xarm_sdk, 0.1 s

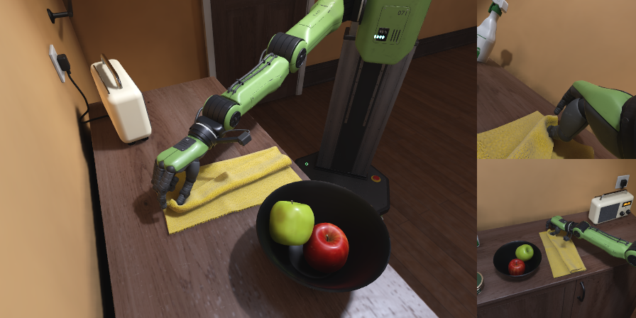R 850 -390 33, 53 -9 -84, 77 -35 53, 15, tips 15 25 124, 15 67 125, 6 43 74, -10 40 66. Camera 1157 -123 484, -70 -27 -66, -34 94 -2
arm.set_servo_cartesian([849.6, -390.4, 33.3, 148.0, -6.6, 69.6])
arm.set_gripper_position(130)
arm.move_thumb(15.4, 25.4, 124.0)
arm.move_index(15.1, 66.6, 125.2)
arm.move_middle(6.1, 43.5, 74.1)
arm.move_ring(-10.2, 40.0, 66.3)

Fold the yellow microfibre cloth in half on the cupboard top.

arm.set_servo_cartesian([848.7, -389.2, 53.9, 149.5, -6.6, 68.9])
arm.set_gripper_position(123)
arm.move_thumb(15.4, 26.4, 125.0)
arm.move_index(15.0, 66.1, 125.1)
arm.move_middle(5.7, 43.9, 73.7)
arm.move_ring(-10.1, 40.4, 65.8)
